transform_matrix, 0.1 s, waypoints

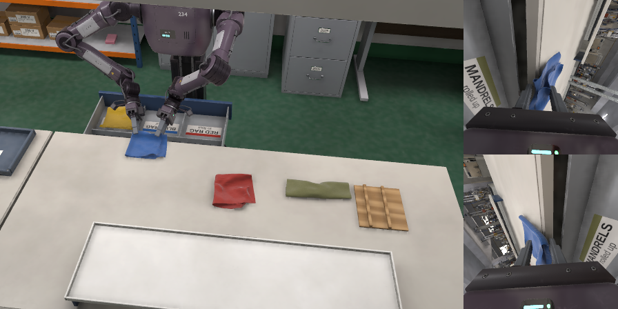R 367 -156 816, 83 27 -48, -50 1 -87, 35. L 370 -58 817, 83 -28 -48, 50 -1 86, 35. Base. Camera 1713 338 2130, -69 -4 -72, -9 100 3
right matrix: 0.234 -0.501 0.833 0.367 -0.962 0.007 0.274 -0.156 -0.143 -0.865 -0.480 0.816; gripper: 0.035
left matrix: 0.244 0.502 0.830 0.370 0.961 -0.009 -0.277 -0.058 -0.132 0.865 -0.484 0.817; gripper: 0.035
base: 0.000 0.000 0.000

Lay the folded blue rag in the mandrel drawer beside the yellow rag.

right matrix: 0.234 -0.502 0.833 0.368 -0.962 0.006 0.274 -0.156 -0.142 -0.865 -0.481 0.818; gripper: 0.028
left matrix: 0.245 0.498 0.832 0.370 0.960 -0.006 -0.279 -0.058 -0.134 0.867 -0.480 0.819; gripper: 0.027
base: 0.000 -0.001 0.000
